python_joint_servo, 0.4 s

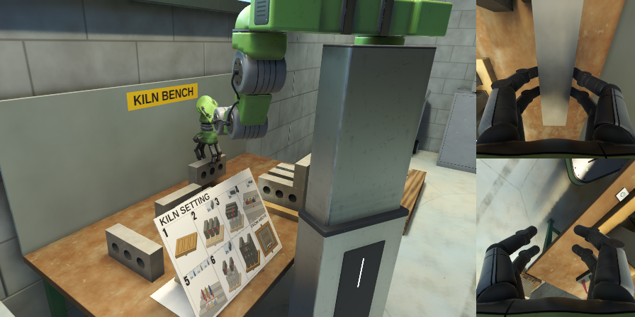R joints 48 -28 39 101 59 -146 -61, 274 -411 125, 0 0 -100, 31 95 0, 57, tips 19 -36 146, 18 37 146, -18 36 147, -18 -37 146. L joints -5 26 39 29 141 116 -3, 631 151 151, 0 0 -100, 86 52 0, 43, tips 18 29 145, 18 -30 146, -18 -30 146, -18 29 146. Torso joints 756. Base. Camera -662 587 681, 85 -39 -35, -40 -91 3
right.servo_j([0.846, -0.485, 0.677, 1.766, 1.032, -2.552, -1.070])
right.gripper.move(0.057)
right.move_thumb(0.019, -0.036, 0.146)
right.move_index(0.018, 0.037, 0.146)
right.move_middle(-0.018, 0.036, 0.147)
right.move_ring(-0.018, -0.037, 0.146)
left.servo_j([-0.084, 0.456, 0.689, 0.509, 2.467, 2.026, -0.047])
left.gripper.move(0.043)
left.move_thumb(0.018, 0.029, 0.145)
left.move_index(0.018, -0.030, 0.146)
left.move_middle(-0.018, -0.030, 0.146)
left.move_ring(-0.018, 0.029, 0.146)
torso.move(0.756)
base.move(0.000, 0.000, 0.000)

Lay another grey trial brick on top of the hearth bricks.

right.servo_j([0.850, -0.486, 0.673, 1.769, 1.031, -2.549, -1.077])
left.servo_j([-0.093, 0.434, 0.728, 0.519, 2.447, 2.060, -0.058])
left.gripper.move(0.028)
left.move_thumb(0.018, -0.004, 0.131)
left.move_index(0.018, 0.017, 0.122)
left.move_middle(-0.018, 0.017, 0.121)
left.move_ring(-0.018, -0.017, 0.121)
